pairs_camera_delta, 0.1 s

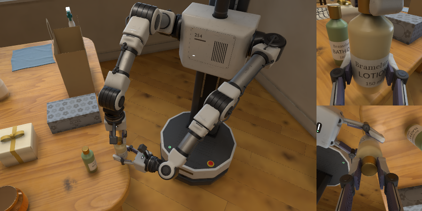R -150 132 914, -1 71 71, -99 7 -8, 24. L -157 193 980, -90 -24 36, 42 -64 64, 45. Camera 919, 1 -71 -71

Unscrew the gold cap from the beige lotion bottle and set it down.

R: position x=+0 y=+0 z=+0 rotation rx=-0.1 ry=+0.0 rz=+0.1 grip=-24 | L: position x=-1 y=+0 z=+0 rotation rx=-0.5 ry=+0.1 rz=+0.0 grip=-10
